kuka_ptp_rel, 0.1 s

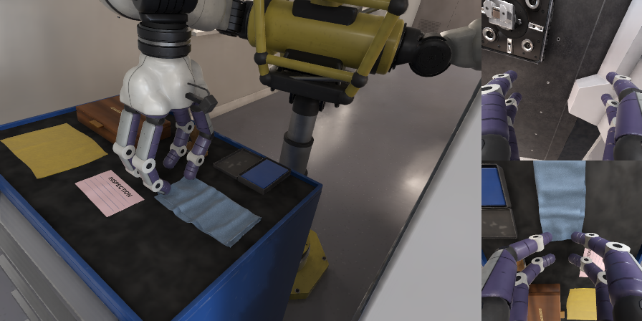R joints 106 18 -97 73 105 -93 69, 800 -112 32, 0 0 -100, 97 -25 0, 42, tips 29 -33 234, 29 34 234, -29 29 233, -29 -29 233. L joints 2 114 3 87 -66 95 -91, 517 867 134, 0 0 -100, 0 -100 0, 202, tips 29 117 235, 29 -117 234, -29 -117 234, -29 117 234. Torso joints 548. Camera 1250 206 417, -79 -29 -54, -40 91 10

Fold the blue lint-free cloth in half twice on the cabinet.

R: PTP_REL {A1 0.42, A2 -0.57, A3 0.07, A4 -0.76, A5 0.20, A6 -0.41, A7 3.22}
R: GRIP(46.5)
R: SET_thumb({thumb_x 0.0, thumb_y -2.4, thumb_z 0.6})
R: SET_index({index_x 0.0, index_y 3.1, index_z 0.7})
R: SET_middle({middle_x 0.0, middle_y 4.5, middle_z 0.9})
R: SET_ring({ring_x 0.0, ring_y -4.5, ring_z 0.9})
L: PTP_REL {A1 -0.06, A2 0.04, A3 0.05, A4 0.02, A5 0.03, A6 -0.01, A7 0.04}
